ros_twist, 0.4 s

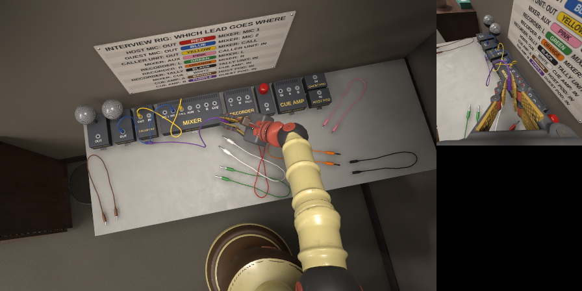R 625 229 294, 30 67 -68, 95 -22 20, 11. Base. Camera 327 219 1294, 21 3 -98, 11 -99 -1

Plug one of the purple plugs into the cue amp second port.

twist: {linear: {x: 0.090, y: -0.204, z: -0.033}, angular: {x: 0.40, y: -0.01, z: -0.60}}
gripper: {position: 0.000}
cmd_vel: {linear: {x: 0.000, y: 0.000}, angular: {z: 0.000}}
